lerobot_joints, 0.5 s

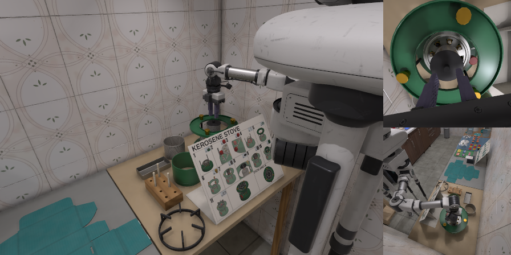R joints 65 97 -86 87 -83 94 -67, 769 -197 232, 0 0 -100, -100 0 0, 32. Torso joints 658. Base. Camera 21 462 671, 73 -51 -45, -59 -80 -5
{"j1.pos": 64.6, "j2.pos": 97.4, "j3.pos": -86.4, "j4.pos": 87.3, "j5.pos": -82.6, "j6.pos": 93.8, "j7.pos": -67.0, "grip.pos": 29, "t1.pos": 657.6, "forward.pos": 0.0, "left.pos": 0.0, "turn_left.pos": 0.0}

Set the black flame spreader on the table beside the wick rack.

{"j1.pos": 64.6, "j2.pos": 96.6, "j3.pos": -87.3, "j4.pos": 87.7, "j5.pos": -83.6, "j6.pos": 92.8, "j7.pos": -67.1, "grip.pos": 29, "t1.pos": 657.6, "forward.pos": 0.0, "left.pos": 0.0, "turn_left.pos": 0.0}
